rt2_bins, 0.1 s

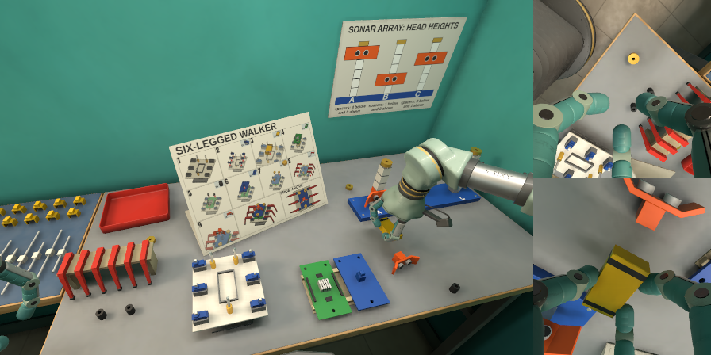R 487 -436 70, 14 0 -99, -6 100 -1, 35, tips 0 -32 147, 18 14 145, -19 14 145. L 344 293 225, 0 0 -100, 36 93 0, 28, tips 0 23 147, 19 -11 147, -19 -11 147. Base. Head -13 38. Camera 109 -21 604, 76 -18 -62, -23 -97 0

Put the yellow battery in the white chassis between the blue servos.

0 124 148 134 128 128 128 218 128 128 128 128 128 128 128 128 128 128 128 128 128 128 128 205 128 128 128 128 128 128 128 128 128 128 128 128 128 128
